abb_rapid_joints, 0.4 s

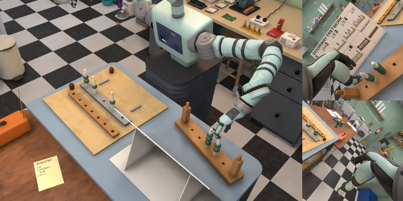R joints 54 139 -19 113 148 -74 40, 411 -375 293, 0 0 -100, 100 0 0, 81, tips 13 -10 103, 18 89 104, 3 90 105. L joints 86 124 -79 87 147 -64 -13, 437 596 160, 4 0 -100, -99 13 -4, 30, tips 12 -18 104, 18 -61 106, 3 -60 105. Torso joints 159. Base. Camera 1132 942 993, -50 -53 -69, -75 66 4
T_ROB_R: MoveAbsJ [53.8,138.9,-18.9,113.4,147.8,-73.8,40.3], vmax, fine, tool0;
T_ROB_R: g_MoveTo 80.6;
T_ROB_R: Set_thumb [12.6,-10.3,103.3];
T_ROB_R: Set_index [17.8,89.0,104.3];
T_ROB_R: Set_middle [3.4,89.6,105.3];
T_ROB_L: MoveAbsJ [86.4,124.3,-79.0,87.2,146.8,-63.8,-12.8], vmax, fine, tool0;
T_ROB_L: g_MoveTo 29.6;
T_ROB_L: Set_thumb [12.2,-18.5,104.0];
T_ROB_L: Set_index [18.0,-61.0,105.8];
T_ROB_L: Set_middle [3.3,-60.4,104.9];
Set_torso [158.7];
Set_base [0.0,0.0,0.0];

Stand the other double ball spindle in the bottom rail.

T_ROB_L: MoveAbsJ [85.9,124.0,-70.0,90.6,143.1,-69.5,-1.2], vmax, fine, tool0;
T_ROB_L: g_MoveTo 29.8;
T_ROB_L: Set_thumb [12.3,-18.2,104.1];
T_ROB_L: Set_index [18.0,-61.6,105.1];
T_ROB_L: Set_middle [3.4,-60.8,104.9];
